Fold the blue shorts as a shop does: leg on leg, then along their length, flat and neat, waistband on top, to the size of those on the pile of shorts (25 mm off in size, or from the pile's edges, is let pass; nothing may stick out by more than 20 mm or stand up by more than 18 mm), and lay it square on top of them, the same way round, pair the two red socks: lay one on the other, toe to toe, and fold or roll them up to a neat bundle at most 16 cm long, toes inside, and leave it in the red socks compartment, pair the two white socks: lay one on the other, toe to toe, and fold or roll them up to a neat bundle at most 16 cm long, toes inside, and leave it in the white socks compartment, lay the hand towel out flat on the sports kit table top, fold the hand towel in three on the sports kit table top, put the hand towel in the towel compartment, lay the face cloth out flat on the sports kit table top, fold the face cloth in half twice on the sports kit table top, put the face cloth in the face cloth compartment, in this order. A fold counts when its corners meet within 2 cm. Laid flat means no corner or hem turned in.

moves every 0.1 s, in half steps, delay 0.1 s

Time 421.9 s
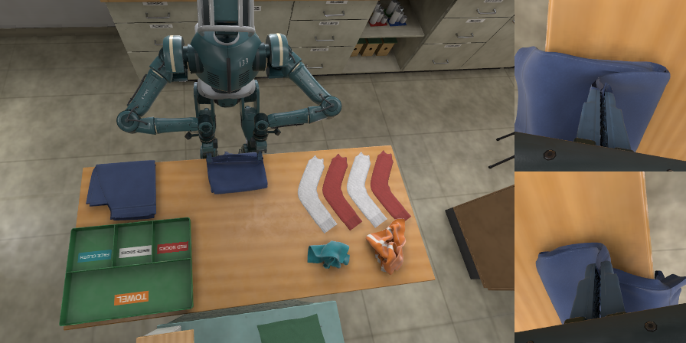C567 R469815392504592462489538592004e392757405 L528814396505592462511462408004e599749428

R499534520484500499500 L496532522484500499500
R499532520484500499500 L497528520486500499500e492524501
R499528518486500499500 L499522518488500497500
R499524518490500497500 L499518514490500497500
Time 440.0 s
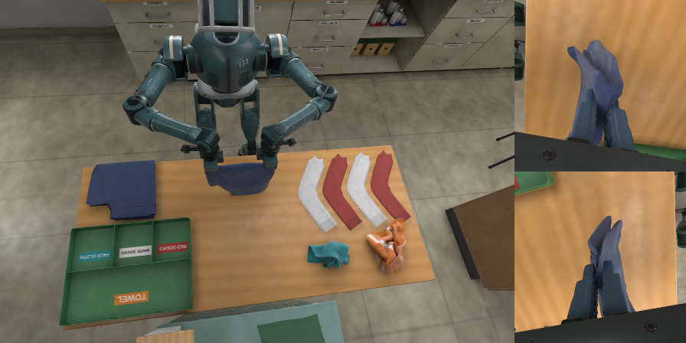C567 R478757355501600494488506599008e413718394 L530757360501600493511493401010e582717416

hold
hold
hold
hold
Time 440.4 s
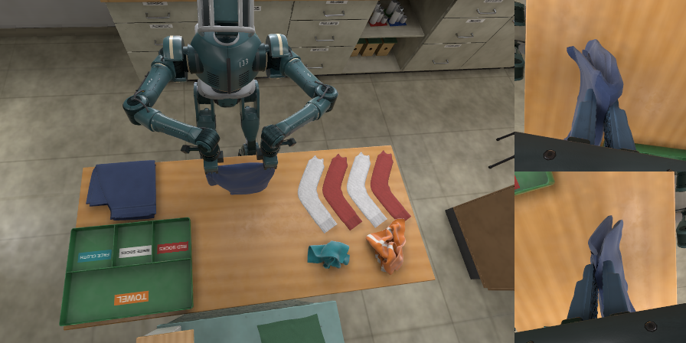C567 R478757355501600494488506599008e413718394 L530757360501600493511493401010e582717416

hold
hold
hold
hold
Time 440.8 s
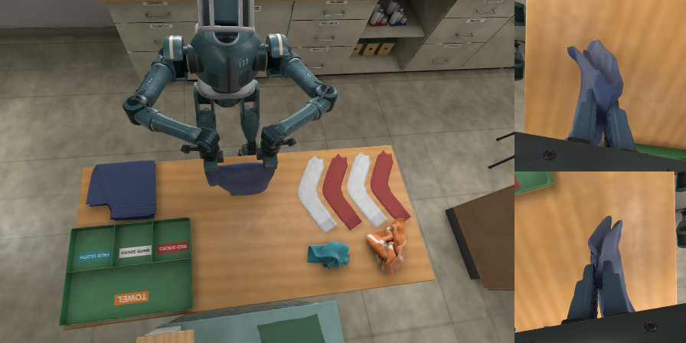C567 R478757355501600494488506599008e413718394 L530757360501600493511493401010e582717416

hold
hold
hold
hold
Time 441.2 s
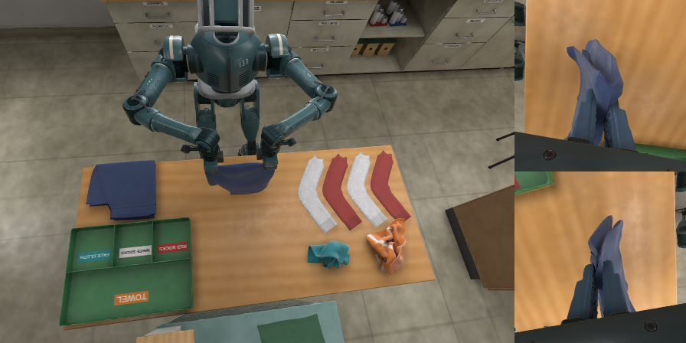C567 R478757355501600494488506599008e413718394 L530757360501600493511493401010e582717416

hold
hold
L500498500498500500500
R500494494496500500500 L502492496496500500500
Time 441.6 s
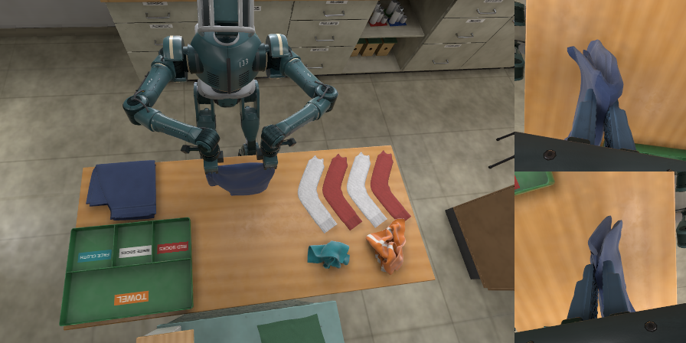C567 R478757355501600494488506599008e413718394 L530757360501600493511493401010e582717416

R503488488494500500500 L503486490494498500500
R503480482492500499500 L503480484492498499500
R503476480492500499500 L503478480492500499500
R506476478490500499500 L504476476490500499500
